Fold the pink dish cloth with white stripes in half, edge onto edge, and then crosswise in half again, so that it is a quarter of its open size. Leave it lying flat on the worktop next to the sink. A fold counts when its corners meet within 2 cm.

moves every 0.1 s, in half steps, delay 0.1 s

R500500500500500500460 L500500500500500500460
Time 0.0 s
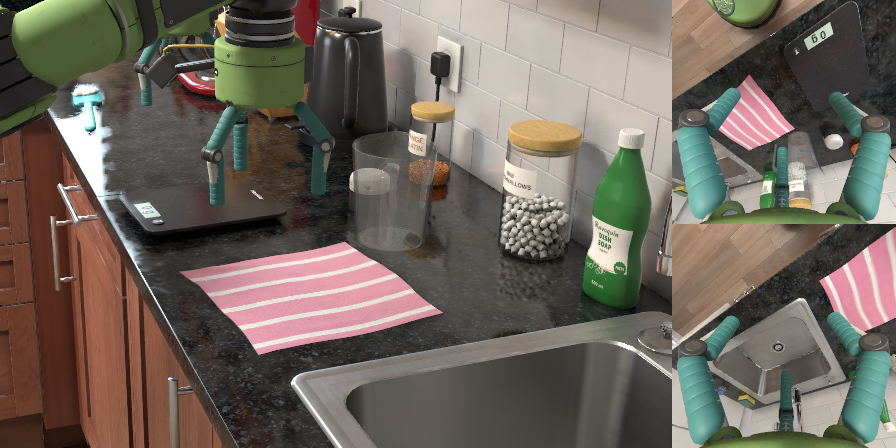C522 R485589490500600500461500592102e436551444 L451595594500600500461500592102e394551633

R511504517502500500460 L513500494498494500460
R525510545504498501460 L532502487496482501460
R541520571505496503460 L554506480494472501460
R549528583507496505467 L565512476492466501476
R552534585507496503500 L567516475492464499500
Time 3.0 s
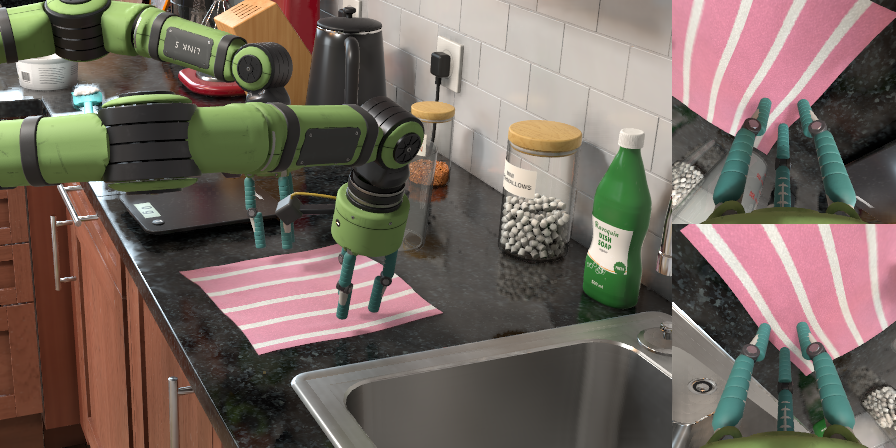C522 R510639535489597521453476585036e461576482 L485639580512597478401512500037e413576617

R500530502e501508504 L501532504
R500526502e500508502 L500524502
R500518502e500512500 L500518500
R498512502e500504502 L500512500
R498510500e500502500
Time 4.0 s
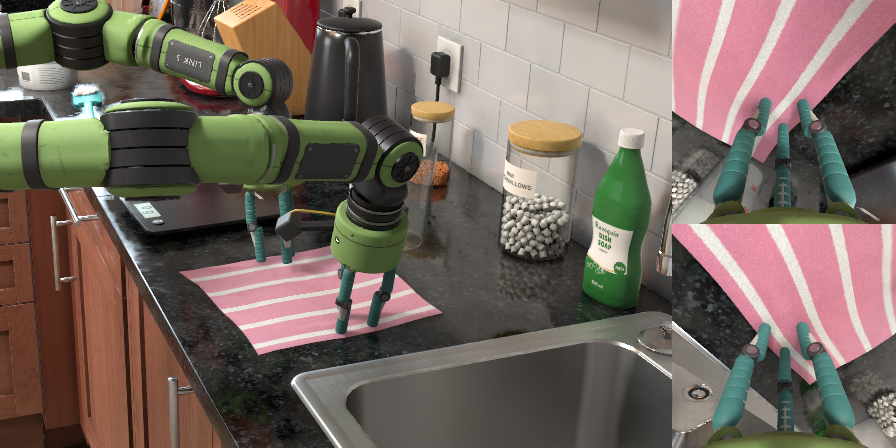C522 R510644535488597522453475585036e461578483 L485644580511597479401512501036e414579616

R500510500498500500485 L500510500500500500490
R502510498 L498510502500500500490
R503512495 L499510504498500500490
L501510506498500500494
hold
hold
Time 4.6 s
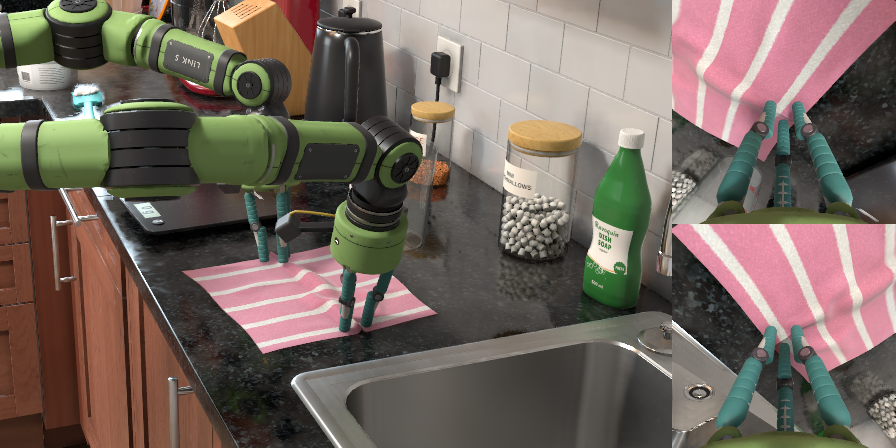C522 R510644535489597521453476585021e461578483 L485645580511597479401512501023e414579617

hold
hold
hold
R505510495500500502490 L501510504500500500490
R507512493500500502490 L499510506500500500490
R507512493500500500492 L499510506500500500492
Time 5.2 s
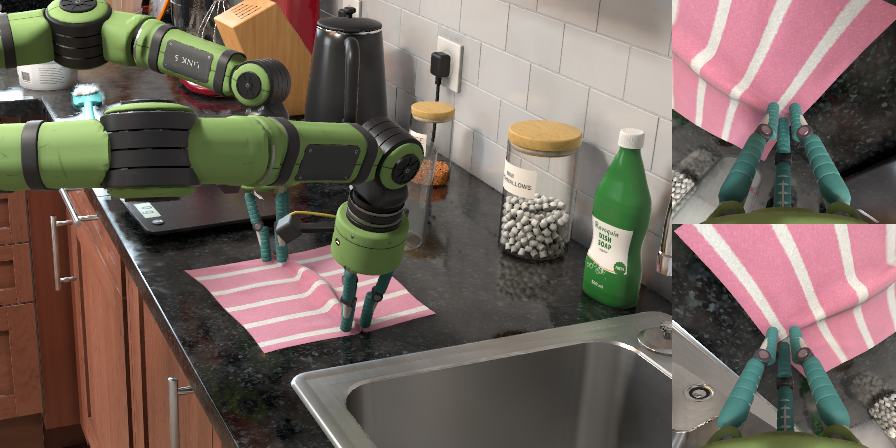C522 R510645535488597521453476585016e461578483 L485645581512597479401512501015e414579617

R503510493500500500495 L501508504500500502495
hold
hold
R502508498498500500500
hold
R502508498498500500490
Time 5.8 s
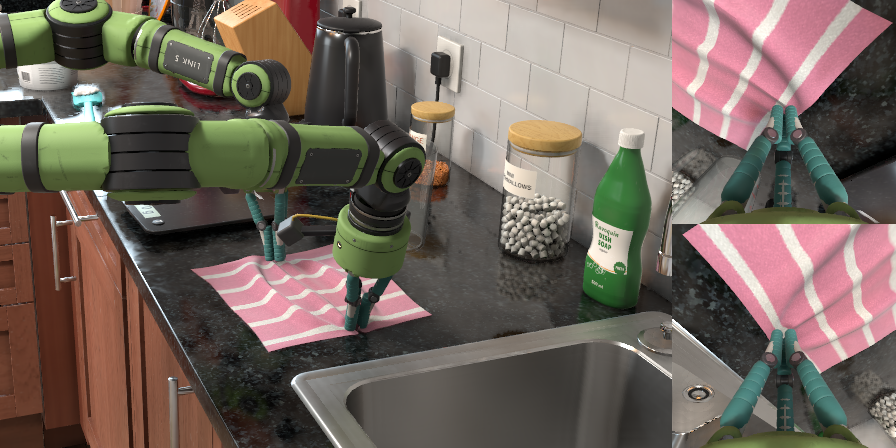C522 R511645534488597522453475585004e461579482 L485645581511597479401512501005e414579618

hold
hold
hold
R504470497503500493500 L501470504507500491500
R504432497508500485500 L503432504511498482500
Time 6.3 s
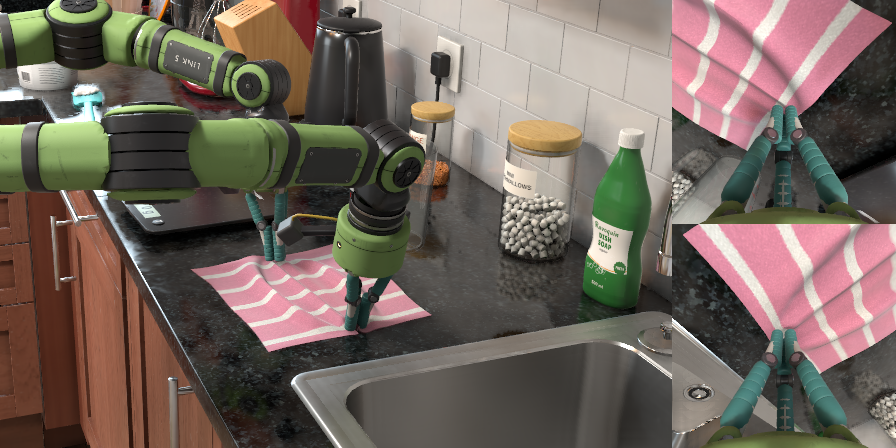C522 R511645534488597522453475585004e461578482 L485645581511597479401512501005e414579618

R504398499512500476500 L503398504514498474500
R500392498516500471500 L498394500516498471500
R502406500517500467500 L498406502517500469500
R506426501517500467500 L505426503519500469500
R510444502517500467500e473474441 L509442505519500467500
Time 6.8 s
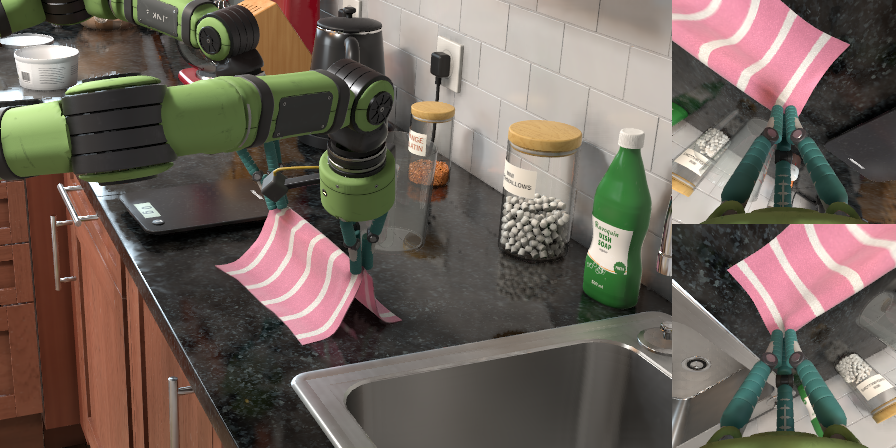C522 R511626534506595531448476582004e457569469 L485626582530595489405530503005e408565623

R510450502519500467500 L509450507519500467500
R509456503519500467500 L507456507519500467500
R509462503519500467500 L505462507517500467500e477454497
R510474502517500469500 L507474505517500469500e483464495
R512486502514500474500 L509484505514500474500e489474494
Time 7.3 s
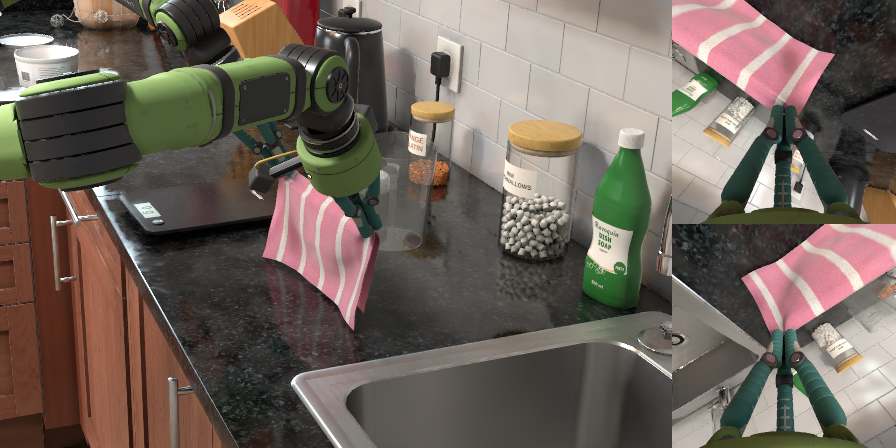C522 R513614535532583545442479579004e451565456 L487614583556583504417556510005e402553624

R509494503509500482500 L507494503510500484500
hold
L500500502502500498500
hold
R502502498
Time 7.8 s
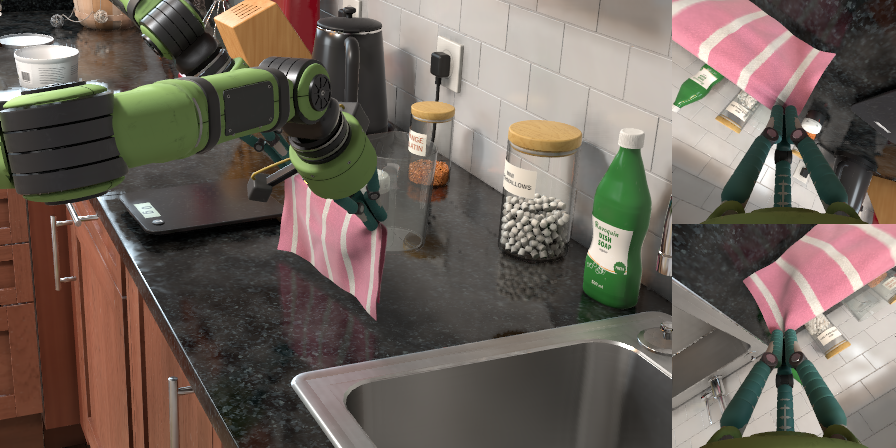C522 R514612535540577550440481577004e449566452 L488612583564576508423563513005e400550623

hold
hold
hold
hold
hold
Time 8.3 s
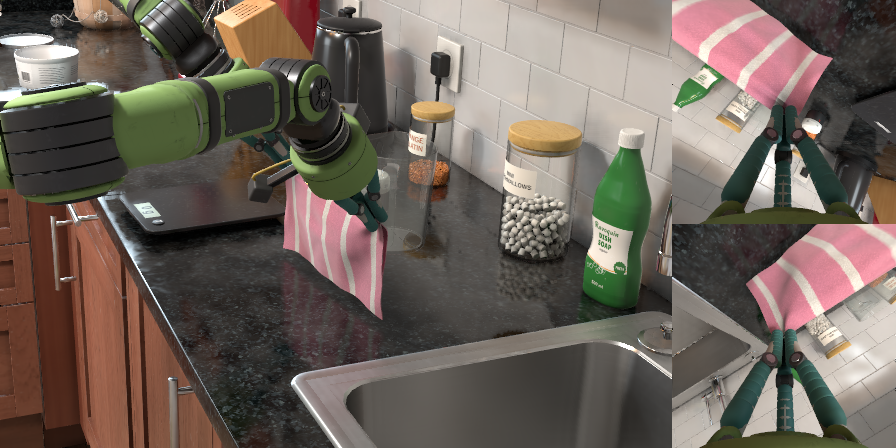C522 R515612535540577550440481577004e449566452 L488612583564576508423563513005e400550623

hold
hold
hold
hold
hold
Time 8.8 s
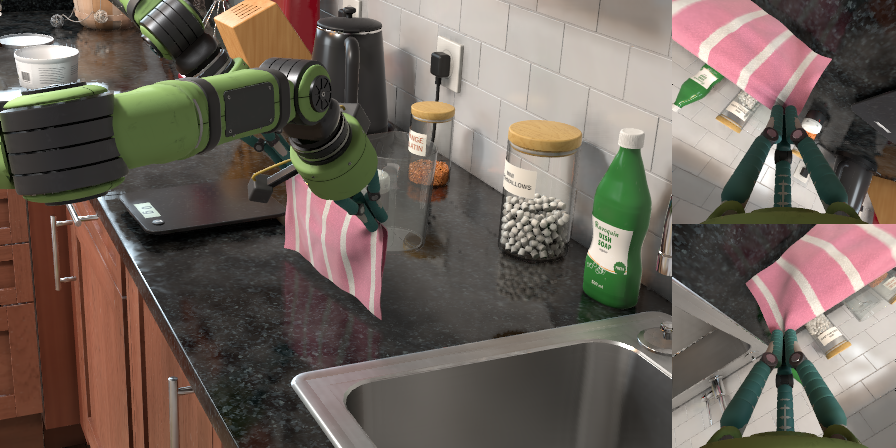C522 R515613535540577550440481577004e449566452 L488612583564576508423563513005e400550623

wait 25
R478518487497502507500 L476518490495500509500
R454536475494502513500 L452536477492500515500
R436552463491502518500 L434552466489500520500
R429556458487500520500 L429556460489500522500
R427562459485500523500 L427560459488500524500
R427564459486500524500e484510474 L427562461488500524500
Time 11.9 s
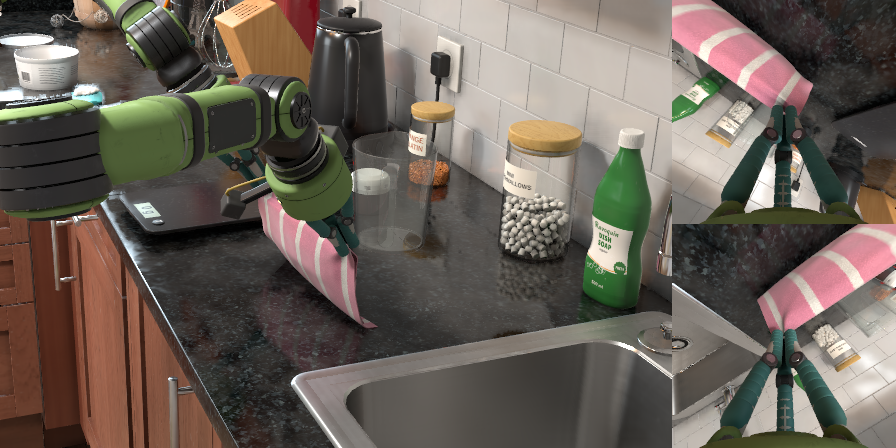C522 R505620530533582546442479579004e446569447 L478620578556583503417555510005e400552625

R427566461486500524500 L427564463488498524500
R429564460488500524500 L429564462487500522500e508516501
R433564462487500522500 L434564464489500522500
R440564465489500520500 L441562469491500520500
R449560471491500518500e494530485 L451560473493500517500
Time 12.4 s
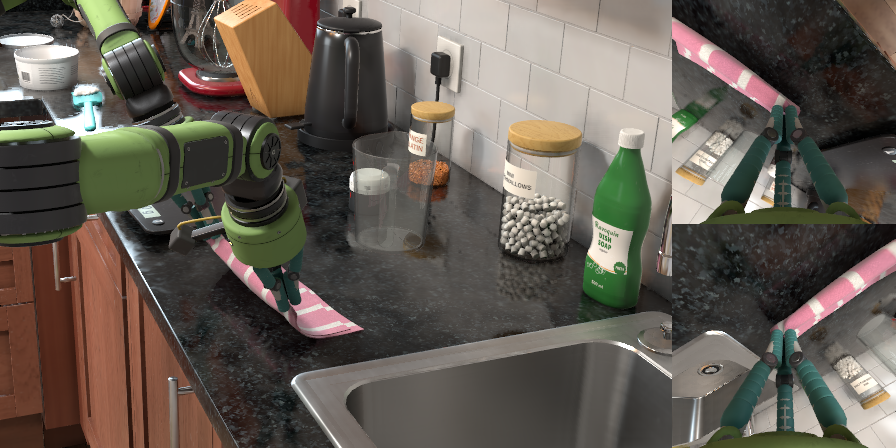C522 R489634521518591537446477581004e443572441 L462634569541591495409541505005e402555626

R460554478492500513500e496526490 L460554480494500513500
R476536486495500509500 L476536488495500509500
R489518494
hold
hold
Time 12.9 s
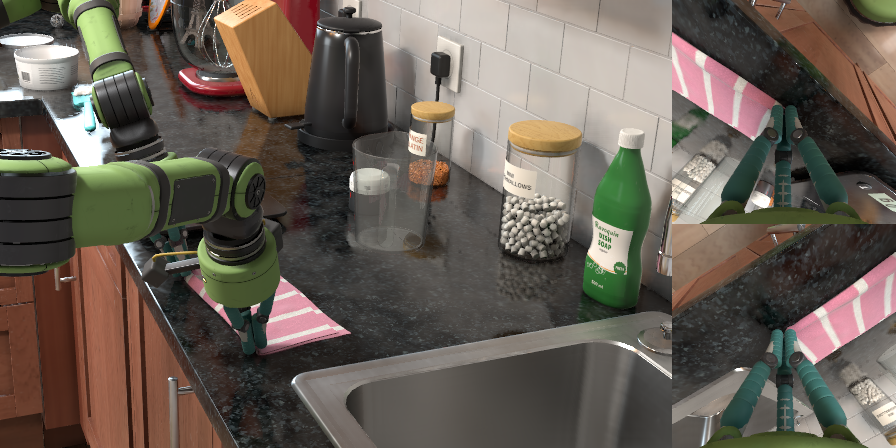C522 R481644517509594533448476582004e442576439 L454644565532594490405533503005e405560625

hold
R500500500498500500520 L500500500500500500519
hold
hold
hold
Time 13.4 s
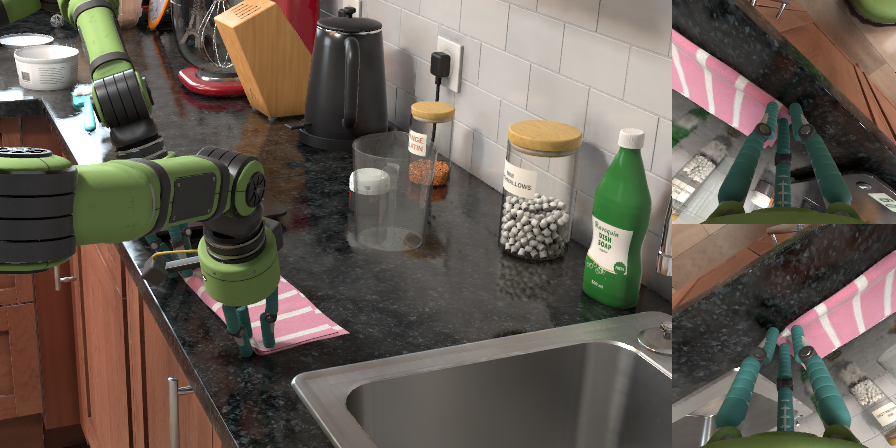C522 R481644517509594532448477582022e442576439 L455644565532594490406533503022e404560625

hold
hold
R499488496 L496486503
R502462488 L491460505
R503442483 L487438510
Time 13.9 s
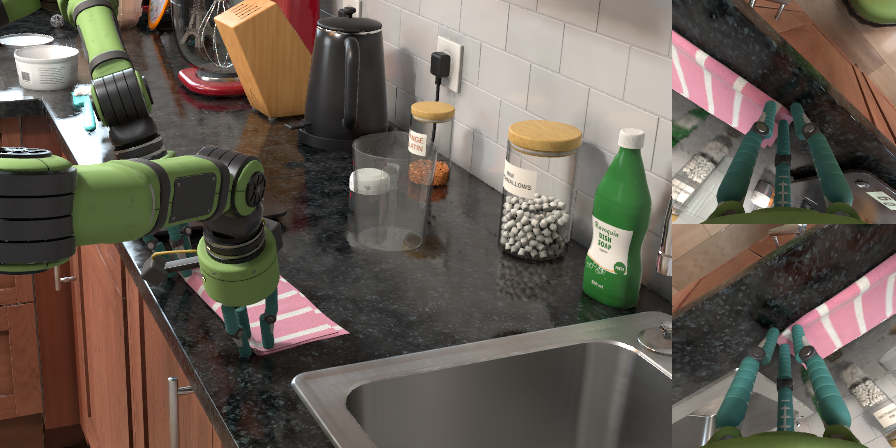C522 R481643516509594532448477582023e442576439 L454643566532594490405532503023e404560626

R502436484 L488438512
R506454497 L500456516
R517476516 L524480523
R534498539 L554498532
R552508563 L577508541
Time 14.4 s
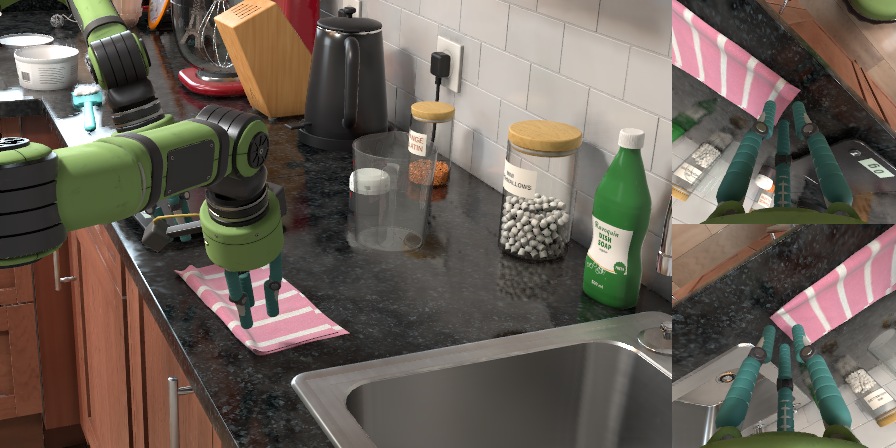C522 R483633516509594532448477582024e440574437 L454633569532594490406533503024e399555629

R562512575e555478581 L592512546e519530495
R568512576 L598514548
R566516563 L592518543
R562524545 L580522536
R553530528 L563530527
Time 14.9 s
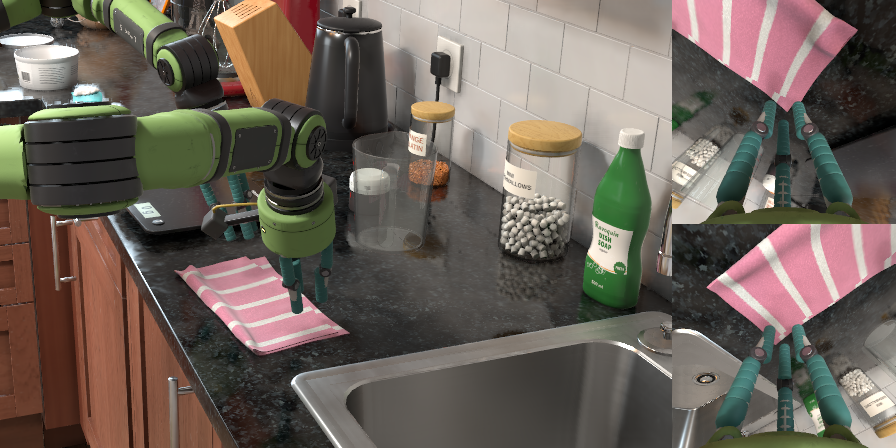C522 R496635530508594532448477582024e452571455 L473635578531594490405532503024e404563628

R543538518 L549538519
R528534512 L532536511
R515520506 L517522507
hold
hold
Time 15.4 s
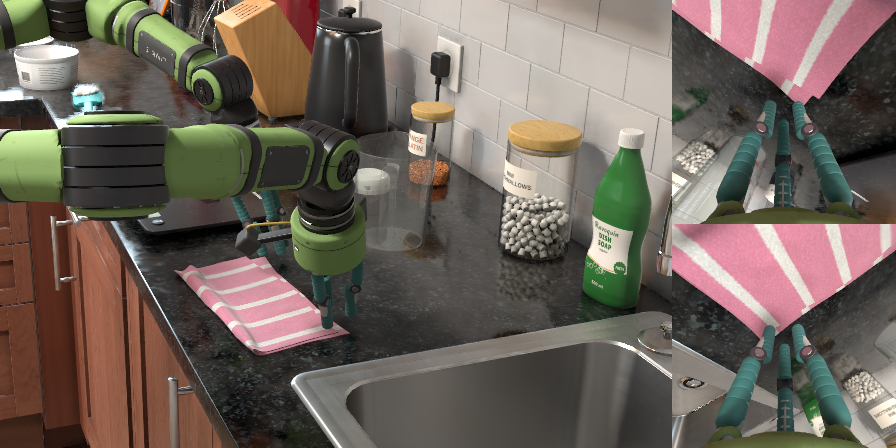C522 R505642535508594532448477582024e456575463 L484643583532594490405532503024e408571625

hold
hold
R502506500 L502506500
R502510500502500500500 L502510500
R500512500 L500514498
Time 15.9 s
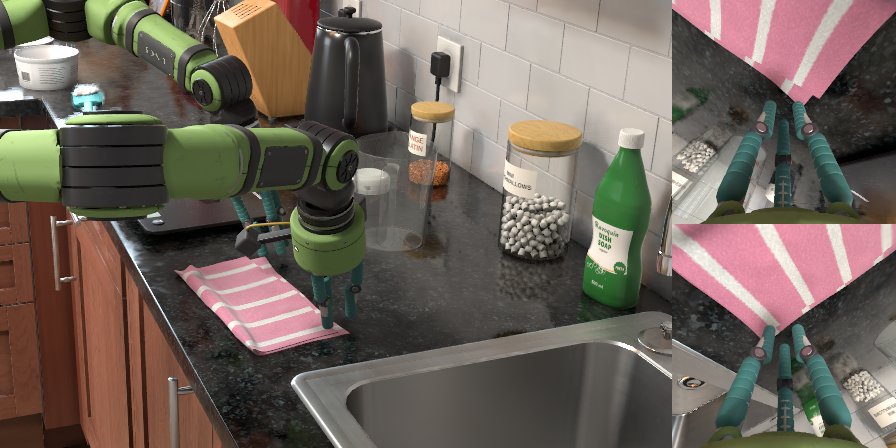C522 R505643535509594532448477582024e456575463 L484643583532594490405532503024e408571625

R500508500 L500510498
R500508500 L500510498
hold
hold
R502510498 L502510500
R503510493 L502512500
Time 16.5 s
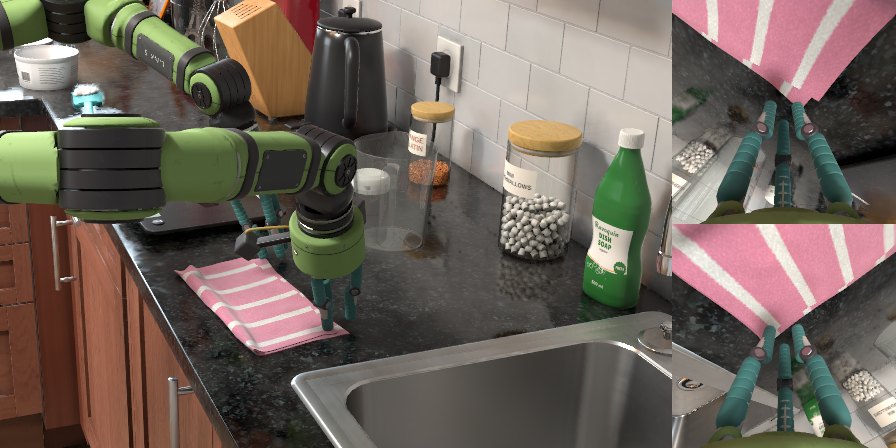C522 R505643535510594533448476582023e456575463 L484644583532594490406533503023e409572625

R507510491
R508510489
R510510488500502500500
R508508489
hold
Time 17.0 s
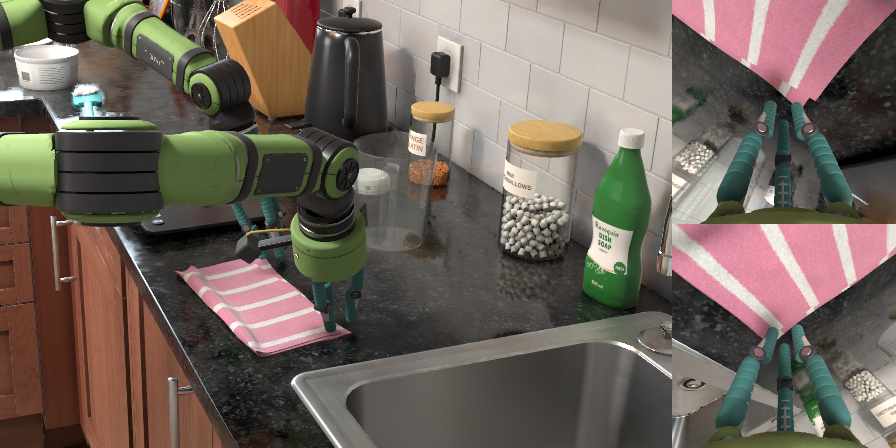C522 R505644533509594533448476582023e456576462 L483644583532594490406533503023e409572625

R505506495
hold
hold
R505506495 L502512502
R507506491 L502514502
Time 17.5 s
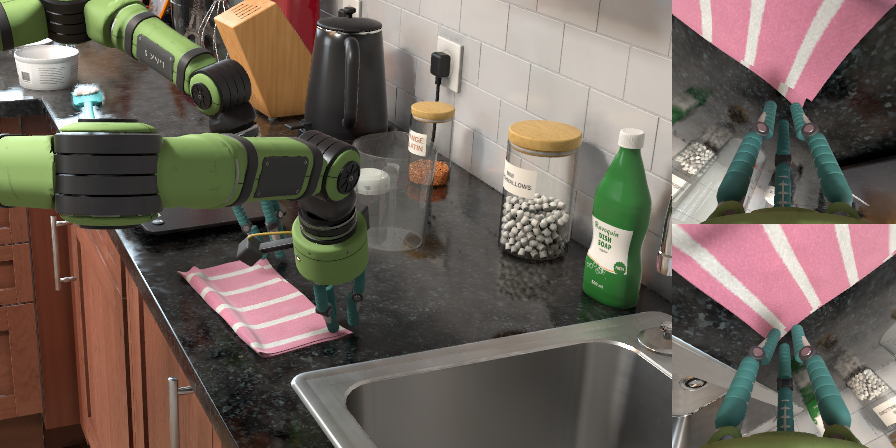C522 R506644532510594533449476582022e456576461 L483644583532594490406533503023e409572625

R508506489
R510506488
R508506489
R509506491
R505504493
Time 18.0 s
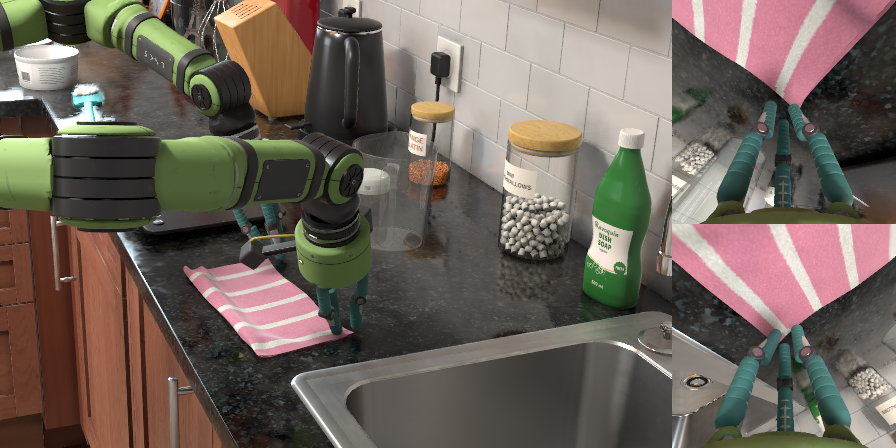C522 R507644530510594533449476582022e456577460 L483644583532594490406533503022e409572625

hold
hold
hold
R502470500e498478502 L502476500
R502440500e496468501 L502448500502502500500
